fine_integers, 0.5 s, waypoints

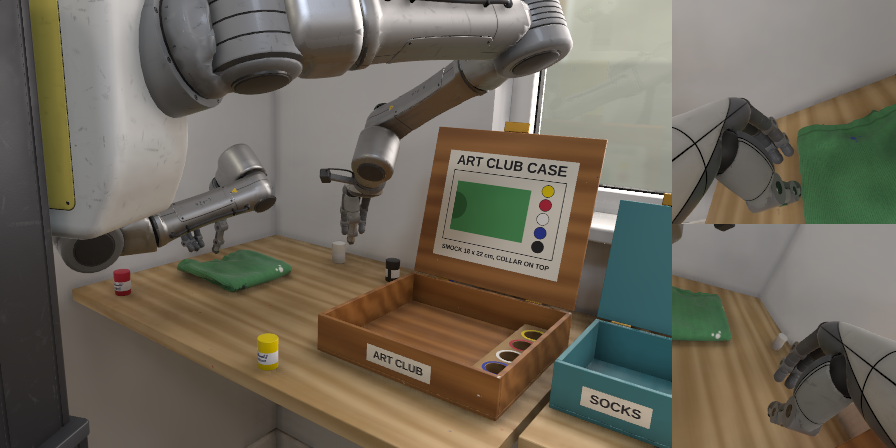R 627 -229 159, 16 11 -98, 93 31 19, 25, tips 15 31 133, 25 72 135, 6 73 135, -11 75 132. L 650 108 95, 12 4 -99, -16 -99 -6, 30, tips 15 -28 134, 25 -74 135, 7 -74 135, -11 -74 131. Base. Camera -502 -484 471, 94 24 -25, 25 -97 2
62684,-22939,15922,17819,24872,2804,2468,1546,3127,13334,2451,7170,13501,641,7261,13504,-1117,7464,13171,64966,10785,9521,-30774,2529,-1879,2980,1480,-2772,13416,2490,-7372,13515,657,-7370,13521,-1128,-7431,13112,0,0,0

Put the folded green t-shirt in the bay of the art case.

71018,-11986,10182,11122,28244,6276,2953,1514,2758,13384,2452,7360,13509,641,7353,13501,-1120,7548,13175,61834,1471,8041,-26254,9141,-4428,2955,1470,-2812,13420,2456,-7294,13510,580,-7382,13530,-1132,-7441,13116,-31,-4,1
